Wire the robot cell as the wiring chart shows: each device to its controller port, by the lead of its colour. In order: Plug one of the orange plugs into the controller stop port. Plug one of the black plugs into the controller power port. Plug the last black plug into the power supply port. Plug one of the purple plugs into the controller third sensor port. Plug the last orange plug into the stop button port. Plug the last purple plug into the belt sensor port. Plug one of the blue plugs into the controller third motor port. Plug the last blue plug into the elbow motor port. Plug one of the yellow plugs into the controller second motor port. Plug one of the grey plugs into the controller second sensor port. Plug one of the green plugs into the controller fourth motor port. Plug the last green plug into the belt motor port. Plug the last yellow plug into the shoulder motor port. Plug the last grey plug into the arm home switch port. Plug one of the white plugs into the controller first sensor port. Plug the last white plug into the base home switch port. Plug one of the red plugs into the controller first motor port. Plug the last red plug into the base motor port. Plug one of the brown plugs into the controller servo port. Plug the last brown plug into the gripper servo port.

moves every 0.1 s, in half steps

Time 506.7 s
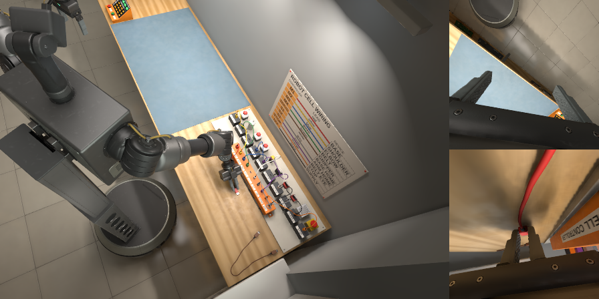C564 R553839354534567434589500546015e521741372 L363716491501600500419500559110e308628467

hold
hold
hold
hold
R500486500
R500464500
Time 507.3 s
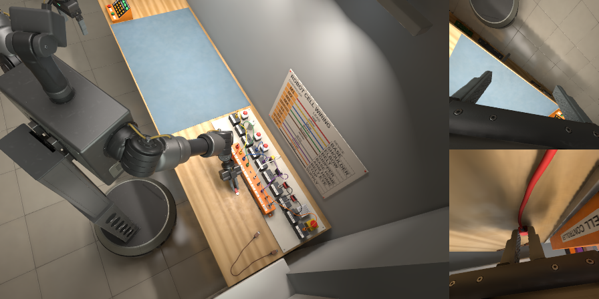C564 R553839354534567434589500546015e522740372 L363716491501600500419500559110e308628467

R501428502502500499500e561434488
R498402507503502497500e568406497
R493396519510506491500e562394505
R489408532520512484500e545402512
R483434555536520475500e530412518
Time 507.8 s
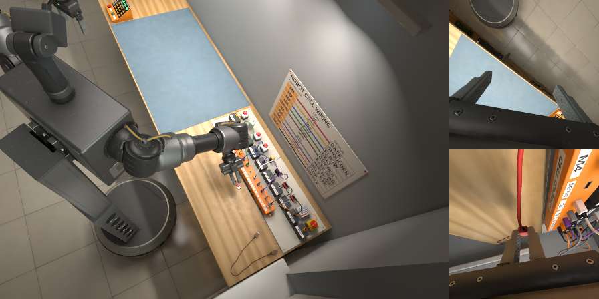C564 R551819358536570438590492543015e536720371 L363716491500600500419500559110e308628467

R480456573551530466500e519424522
R474466595564538461500
R472466610574542460500e507448517
R470462619581546462500e503450518
R470462619584548465500e501456518
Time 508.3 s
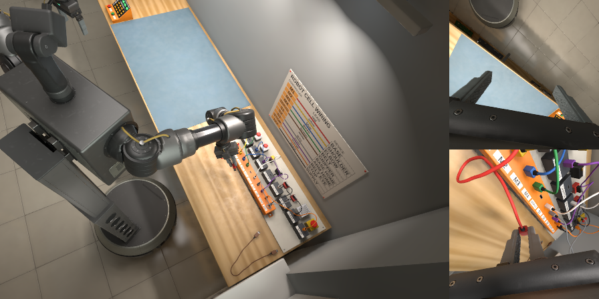C564 R545809380545583467588452500015e539705376 L363716492500600500419500559110e308628467

R476462617585550471500
R489464620587550477500
R517470616587550483500
R548474613590550488500
R583482605586546494500
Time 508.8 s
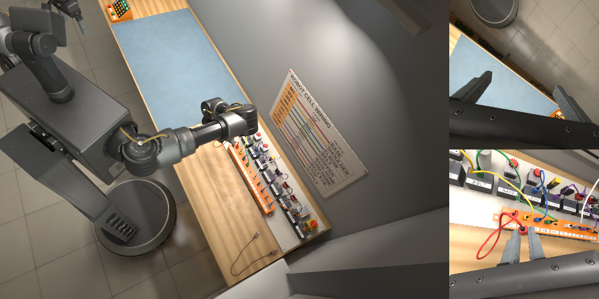C564 R546801409555583506564462433015e540701374 L363716492501600500419500559110e308628467

R607486594576538497500
R614496577560528499500
R602508558546520501500
R573534537529510500500
R546560522515504500500
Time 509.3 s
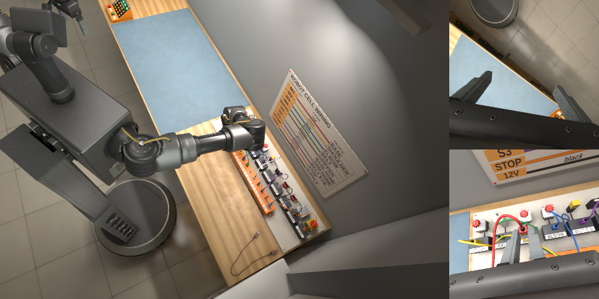C564 R568801426559575529545499411015e546704362 L363716491501600500419500559110e308628467

R519584509
R509592504e474570510
R499576498e476562505
R501552496
R499526498
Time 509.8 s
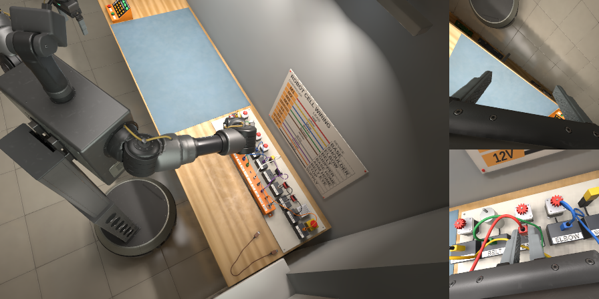C564 R571819427560574530545500411015e540717364 L363716492501600500419500559110e308628467

hold
R499502498
hold
hold
hold
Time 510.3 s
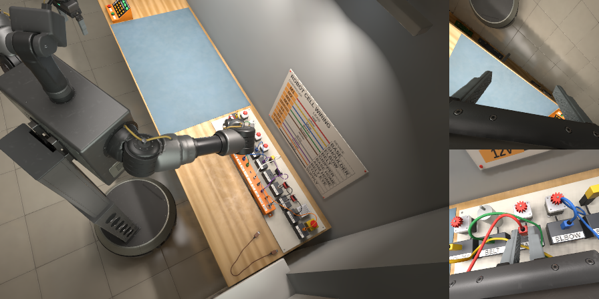C564 R571820427560574530545500411015e540718365 L363716492501600500419500559110e308628467

hold
hold
hold
R502504499
R502510499
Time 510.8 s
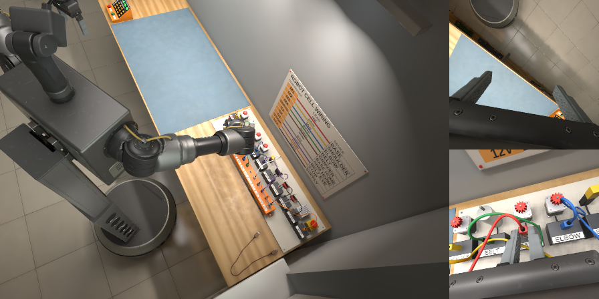C564 R571820427560574530545500411015e540718365 L363716492501600500419500559110e308628467

R502514499
R500516500
R500514500
R498516499
hold
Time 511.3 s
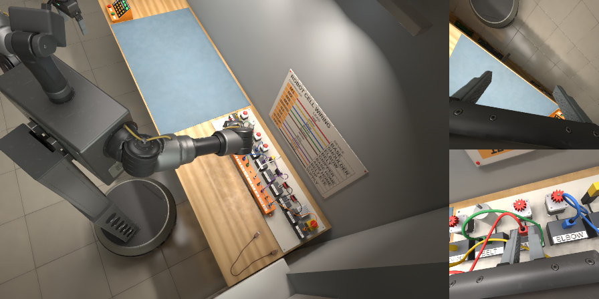C564 R571823427560574531545500411015e539720365 L363716491501600500419500559110e308628467

hold
hold
hold
hold
R499516498
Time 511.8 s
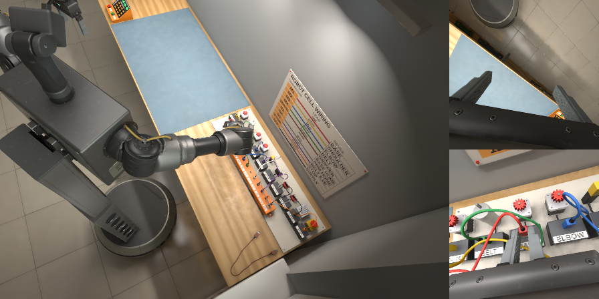C564 R571823427560574531545500411015e538721365 L363716491501600500419500559110e308628467

R499526498
R499532498
R499538498
hold
hold
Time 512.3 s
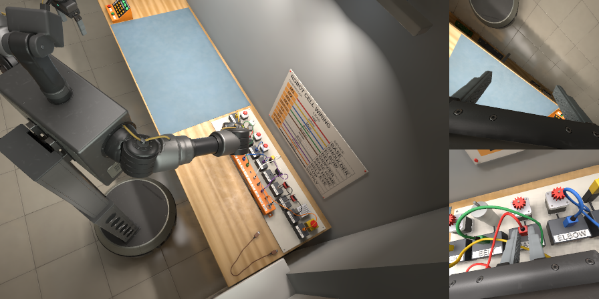C564 R571825427562572531545500411015e537723366 L362716491501600500419501559110e308628467

R501520498
R501510498
R501508498
R501506498
hold
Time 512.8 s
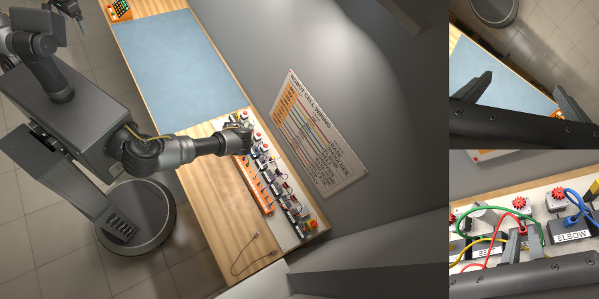C564 R571825427560574531545500411015e538722366 L363716491501600500419500559110e308628467

hold
hold
hold
hold
R500514500
R500522500497500503500
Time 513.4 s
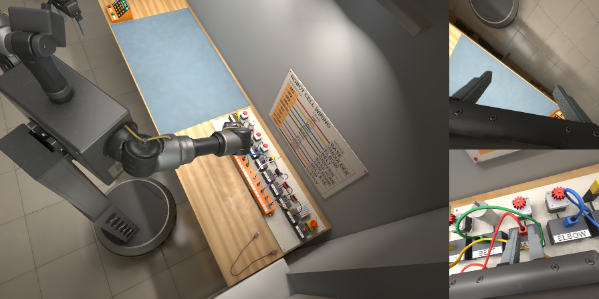C564 R571825427561573531545500411015e538722366 L362716491501600500419500559110e308628467

R502526499495500506500
R501530498495500510500
R501530498494500514500
R502530499492500515500
R502530499496498507500
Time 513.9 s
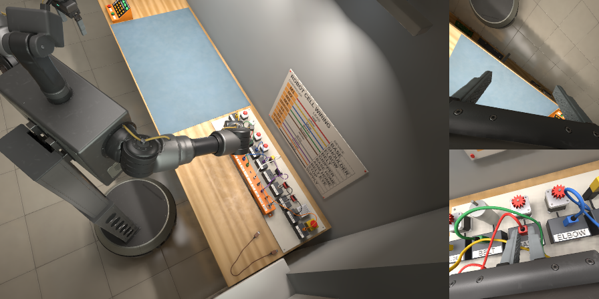C564 R571825427558576529544500410015e537722366 L362716491501600500419500559110e308628467

R501528498501498496500
R501528498505498490500
R501528498504500491500
R502528499500500500500
R502530499495498510500
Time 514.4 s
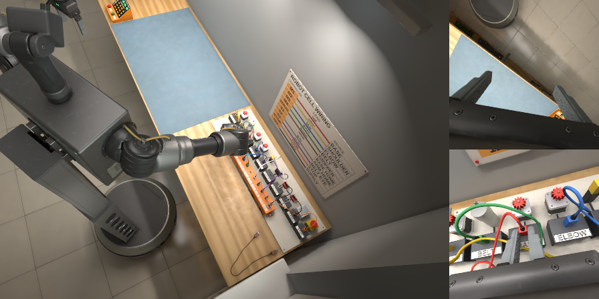C564 R571826427564570531544500410015e536724366 L362716491501600500419500559110e308628467

R502530499494498514500
R501528498
R501518498
R501508498
R501504498
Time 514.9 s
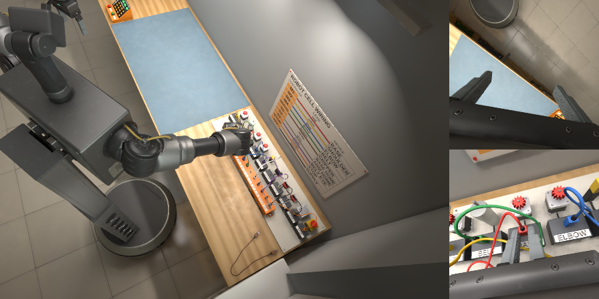C564 R571826427561573531545500411015e537723365 L363716492501600500419500559110e308628467

R500502500
hold
hold
hold
hold
R499500498
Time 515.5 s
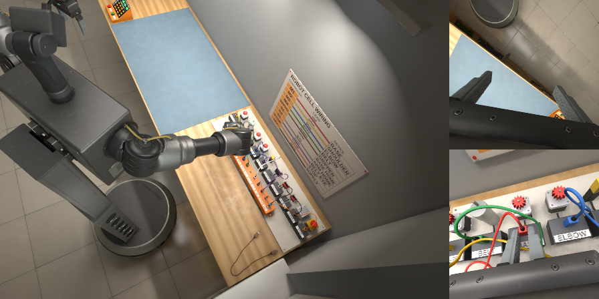C564 R571826427560574530545500411015e537723365 L363716492501600500419500559110e308628467

R499498498
hold
hold
hold
R499498498500500500510
R499498498500500500509
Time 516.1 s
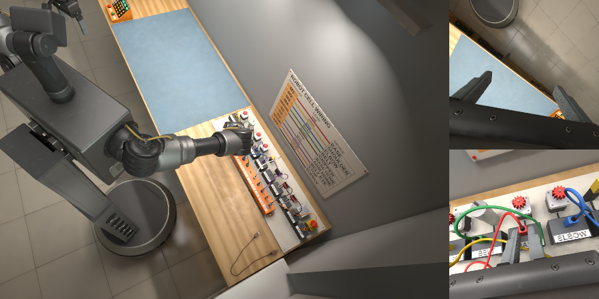C564 R571825427559574531545500411016e538722365 L363716492501600500419500559110e308628467

hold
hold
R498494499
R491482496
R473458487
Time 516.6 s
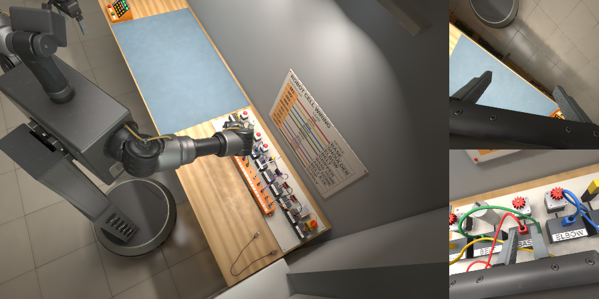C564 R570823426559574530545500411024e539721364 L363716492501600500419500559110e308628467

R447432474e532450474
R417410458
R388398443499502502500
R380408437502508508516
R391430442509516516500e503510476
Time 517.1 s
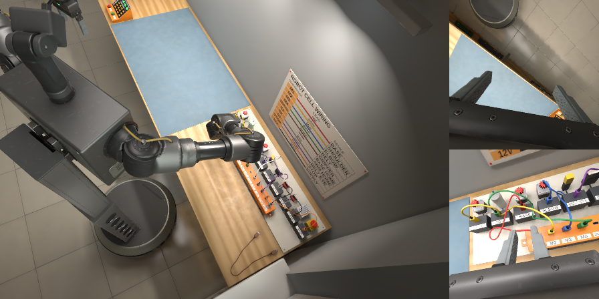C564 R548802415558576530543503410024e546712355 L363716491501600500419500559110e308628467

R421464444516530527500e502516477
R454492443523544535500
R486512429525556543500
R508522412528564546500
R525526393530570545500
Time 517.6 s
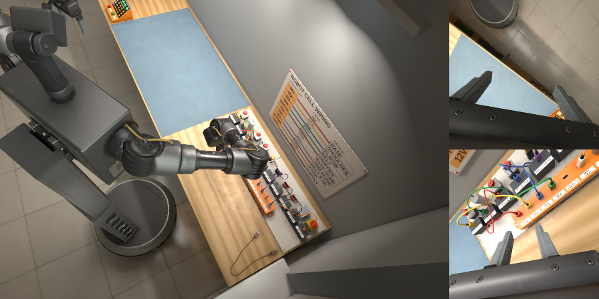C564 R540801401545585526505526404040e548714340 L363716492501600500419500559110e308628467

R534528375529572542500
R539530364528574538500
R543530356528576533500
R545530354529576529500
R547528353531576526500
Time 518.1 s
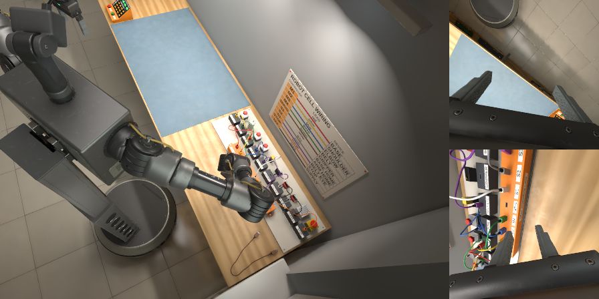C564 R550809366533592523436540434040e547709302 L363716492501600500419500559110e308628467

R547528353532576524500
R549528352533576522500
R549528354537574518500
R550528356538574516500
R550528356542574515500
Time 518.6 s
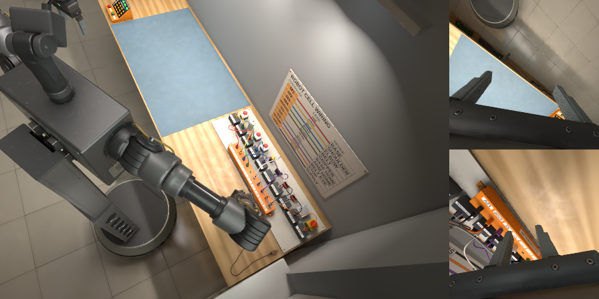C564 R562816331534589529407536497040e540698280 L363716491501600500419500559110e308628467

R550526358548574513500
R549524363552570514500
R545522374554566513500
R539522391553558512500e490566507
R531520412548548509500e483578507
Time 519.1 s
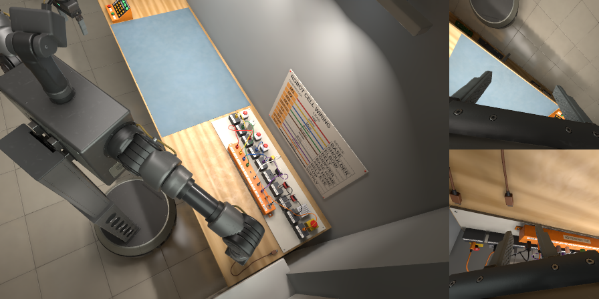C564 R573821301544578544419513557040e536703276 L363716491501600500419500559110e308628467

R524514441540534507500
R514512461526522505500
R506508479515512502500
R502504491506506500500
hold
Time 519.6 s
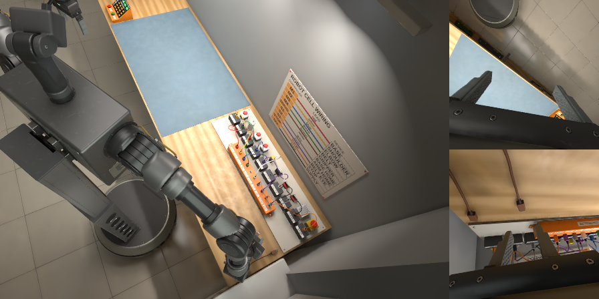C564 R576823294548572550428500569040e532715277 L363716491501600500419500559110e308628467

R501500502
hold
hold
hold
R498500501
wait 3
R504510505500500500487
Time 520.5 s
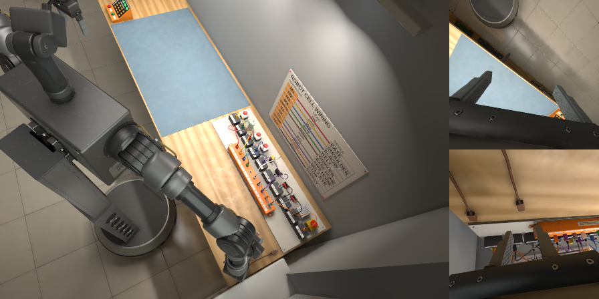C564 R575823294548572550428500569040e532715277 L363716491501600500419500559110e308628467

R507522508
R508538512500502500500
R511548509500504500500
R509556510
R507554508
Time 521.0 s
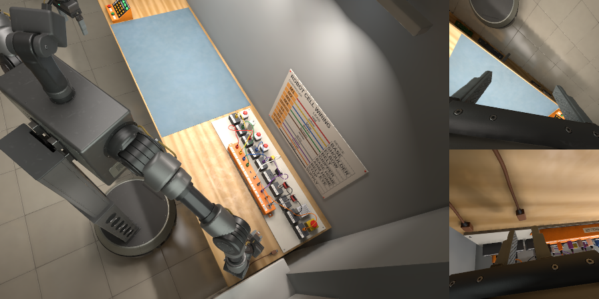C564 R578832297549572549429500570027e530725279 L363716492501600500419500559110e308628467

R504546505500502500500
R502534501
R502520499
hold
hold
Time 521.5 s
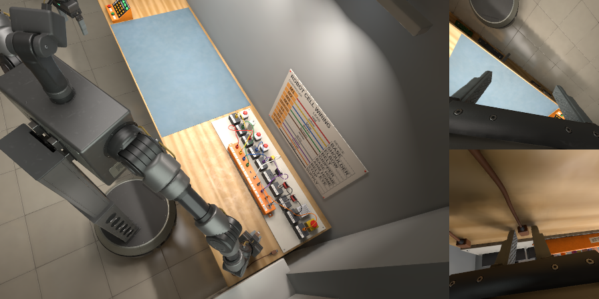C564 R578839297549572549429500571027e525734282 L363716491501600500419500559110e308628467

R498500501500500500473
hold
hold
hold
hold
hold
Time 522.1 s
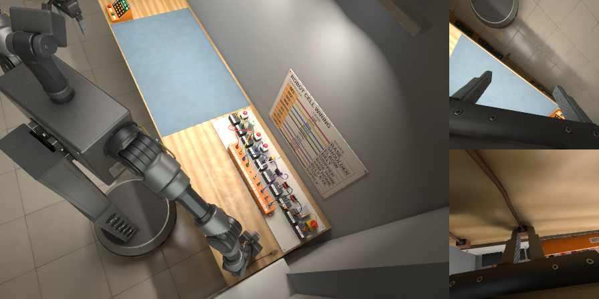C564 R578839297549572549429500571015e525734282 L363716491501600500419500559110e308628467

R495484497
R485468492
R466446483498498499500e532434482
R446438480494492495500e529426479
R442446488488482487500
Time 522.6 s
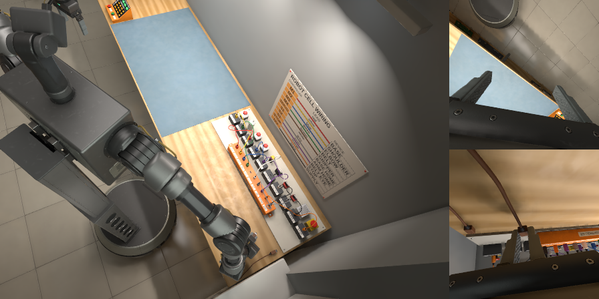C564 R571829294549572548428503569015e530723279 L363716491500600500419500559110e308628467

R445464506479472479500
R456478534468458468500
R462482557457448460500
R460482578449438454500
R455478590444434452500
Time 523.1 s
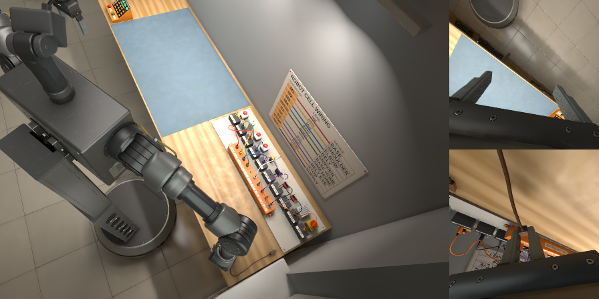C564 R560824305553572545415544529015e534714278 L363716491500600500419500559110e308628467

R450476600442432452500
R449476604442432452500
R447476605440432453500
R448476607440430453500e510526533
R447476605438430453500e508538541
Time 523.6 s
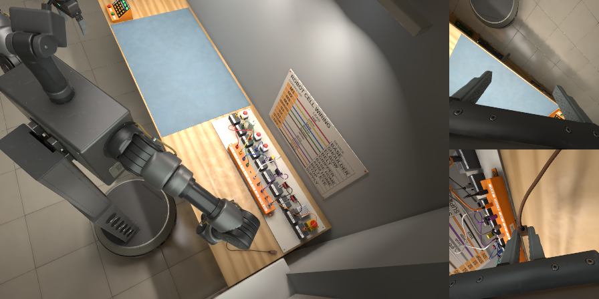C564 R548818330557572541442570458015e536715282 L363716491501600500419500559110e308628467

R451476604439430455500
R458476606437432456500
R473478606435432456500
R501482604435432456500
R532486601436434458500
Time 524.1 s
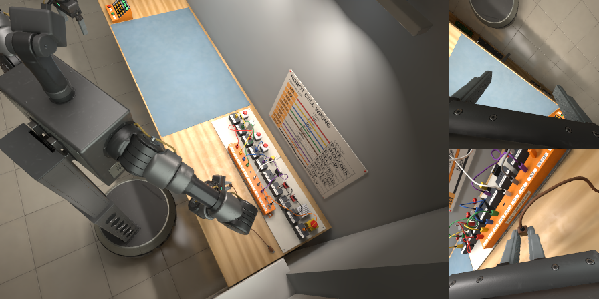C564 R542813355561571536503543410015e538725295 L363716491501600500419500559110e308628467

R570488598441438463500e535472554
R597492590447446470500e541448546
R613494573455456476500
R608496556466468483500
R586504539478482490500
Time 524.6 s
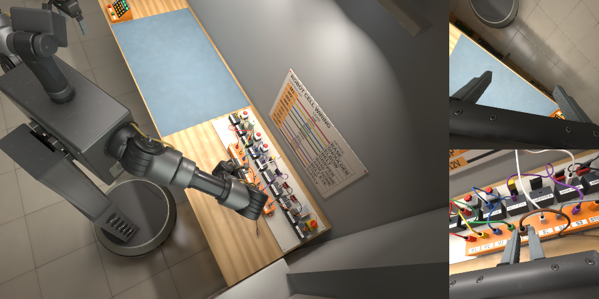C564 R565812374564569533543504410015e545717305 L363716492501600500419500559110e308628467

R560514526488492495500
R532530516
R513542509
R502544501
R498534501
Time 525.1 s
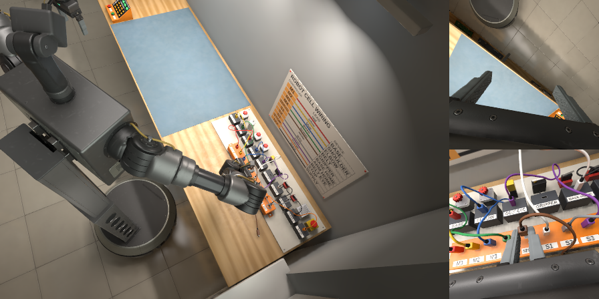C564 R571819377564570532545500411015e545720311 L363716492501600500419500559110e308628467

R499518498
hold
hold
hold
R500506500500498500500
R500512500
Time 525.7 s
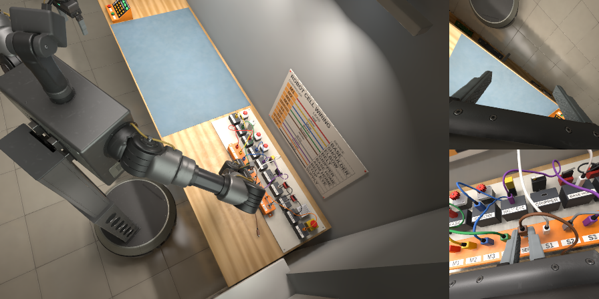C564 R571821377564570532545500411015e544722312 L363716492501600500419500559110e308628467

R499516498
R499516498
R500516500
R501514502
R500512500
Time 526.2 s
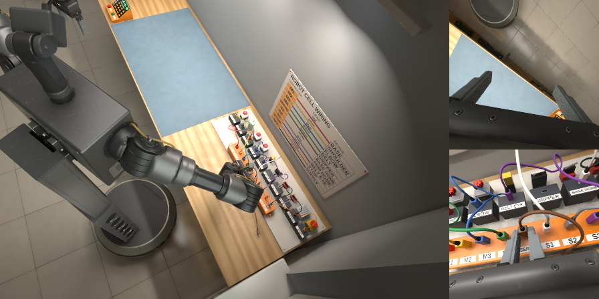C564 R571825377564569533545500411015e544725313 L363716491501600500419500559110e308628467

R500512500499500502500
hold
hold
hold
hold
R500512500
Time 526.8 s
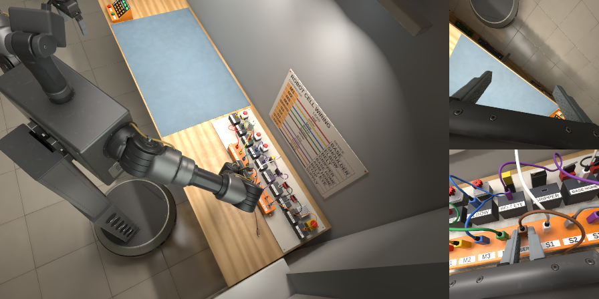C564 R571825377564569533545500411015e543725313 L363716491501600500419500559110e308628467

R500514500
R500522500
R500528500
R500528500
R500518500
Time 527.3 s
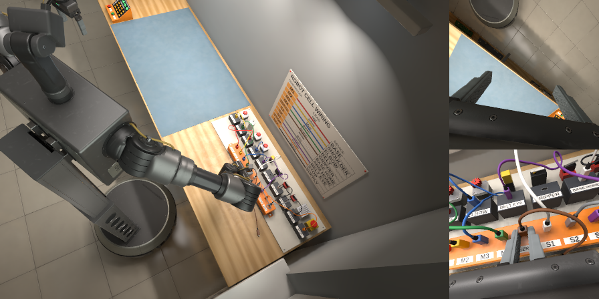C564 R571826377565569533545500411015e543726314 L362716491501600500419500559110e308628467

R500510500
R500502500
R500500500
R500498500
hold
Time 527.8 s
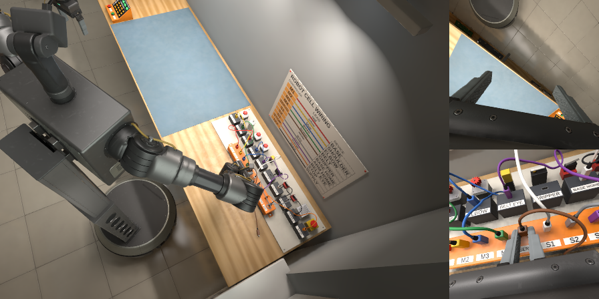C564 R571826377563570532545500411015e543725314 L363716491500600500419500559110e308628467

hold
hold
hold
R498498501500500500511
hold
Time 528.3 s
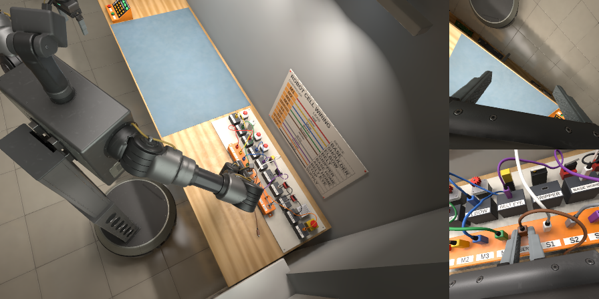C564 R571826377563570532545500411015e543725314 L363716491501600500419500559110e308628467

hold
hold
hold
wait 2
L500504500
R500498500e504498501 L500508500e500508500
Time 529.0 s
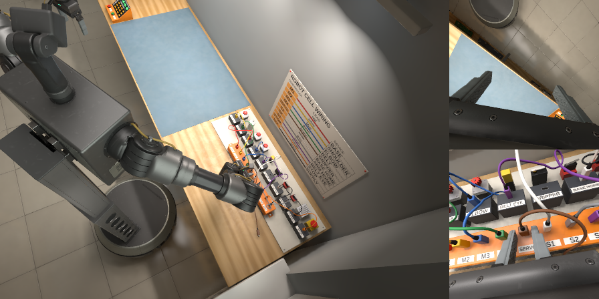C564 R571826377563570532545500411026e543725314 L363716492501600500419500559110e308628467

Re506500498 L500516500e500516500
R500498500e508504491 L500522500e500522500
Re506510486 L500528500e500528500
Re508512483 L500532500e499534498
R502498499e508514483 L500536500e499538498
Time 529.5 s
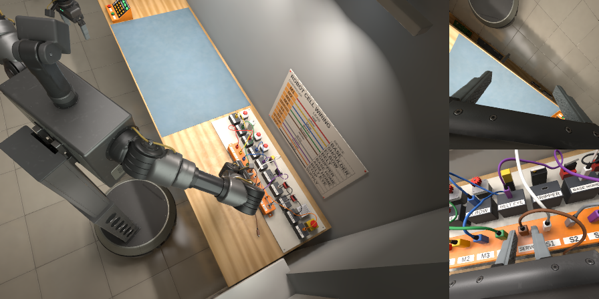C564 R571826377563570532545500411026e545727312 L363723492501600500419500559110e308634467

Re507514481 L500542500e500542500
Re506516479 L500546500e500544500
Re506518479 L500548500e500548500
Re506518477 L500548500e500548500
Re505520480 L500548500e500548500
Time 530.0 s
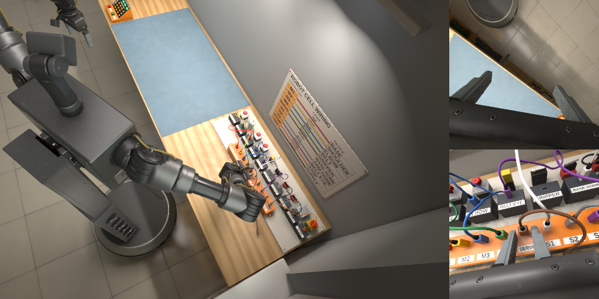C564 R571826377563570532546500411026e546730307 L363733492501600500419500559110e308644467

Re505520480 L499546498e500548500
Re503520480 L499546498e499548498
Re503520480 L500542500e499544498
Re502518485 L500538500e500540500
R500500500e500516487 L500532500e500534500
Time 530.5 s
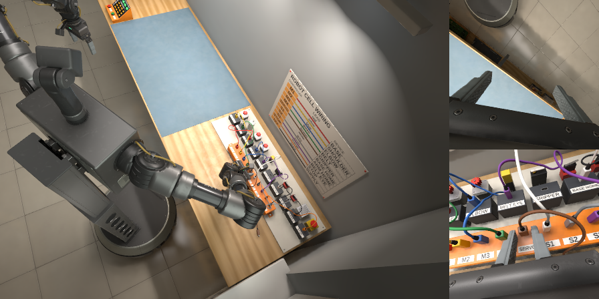C564 R571826377563570532545500411026e547735302 L363744491501600500419500559110e308655467

Re502514491 L500528500e500528500
R500502500 L500524500e500522500
L500516500e500516500
hold
hold
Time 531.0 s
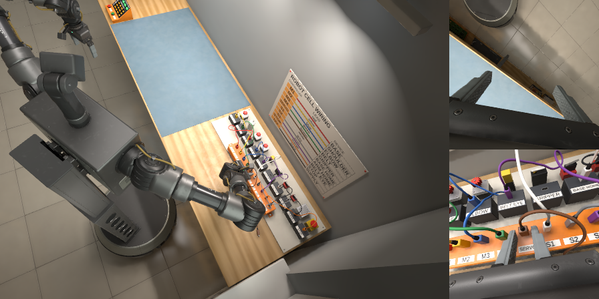C564 R571826377563570532546500411026e547737300 L363748491501600500419500559110e308660467

hold
hold
R493492496500500500497
R485478492499500498497
R463452482
R444436473500500500500
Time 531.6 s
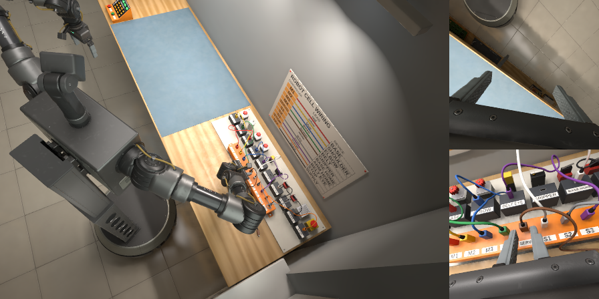C564 R567820374564570532545499411023e547735298 L363748492500600500419500559110e308660467

R437438468500502506500
R446456472498506509500
R455468476497508511517e515476529
R468480476495514518500e523482558
R484490473493524527500
